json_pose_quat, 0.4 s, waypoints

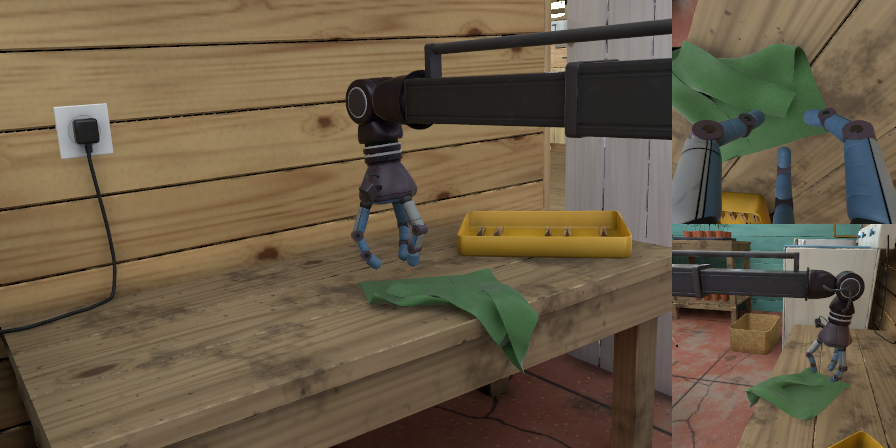R 652 677 476, -8 -11 -99, 62 77 -13, 52, tips 0 -34 147, 30 17 147, -29 17 146. Camera -368 528 762, 95 23 -22, 22 -97 -6
{"arm": {"position": [0.652, 0.677, 0.476], "rotation": [0.019, -0.333, -0.940, 0.063], "gripper": 0.052, "thumb": [0.000, -0.034, 0.147], "index": [0.030, 0.017, 0.147], "middle": [-0.029, 0.017, 0.146]}}

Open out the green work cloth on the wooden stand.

{"arm": {"position": [0.652, 0.677, 0.437]}}
